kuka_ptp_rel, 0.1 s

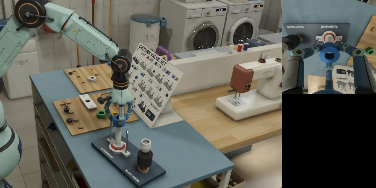R joints 28 24 95 3 56 -104, 450 -237 165, 0 0 -100, 28 96 0, 47, tips 0 -31 146, 28 16 146, -27 16 146. Torso joints 300. Base. Camera -4 -1266 902, 41 78 -48, 90 -43 6

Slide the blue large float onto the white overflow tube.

PTP_REL {A1 -0.05, A2 0.17, A3 0.21, A4 0.01, A5 -0.38, A6 0.03}
GRIP(32.0)
SET_index({index_x -0.7, index_y 1.5, index_z -1.0})
SET_middle({middle_x -1.1, middle_y -0.4, middle_z 0.5})
